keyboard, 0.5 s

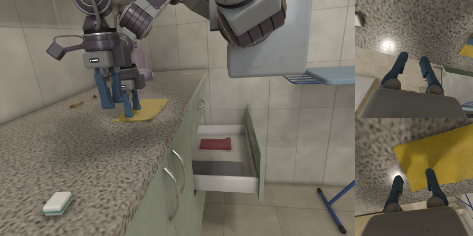R -147 183 639, 0 100 3, 19 -3 98, 48. L -135 100 433, 0 100 0, 21 0 98, 25. Base. Camera 1115, -3 33 94, 100 9 0

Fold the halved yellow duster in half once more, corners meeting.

R> f13 s1
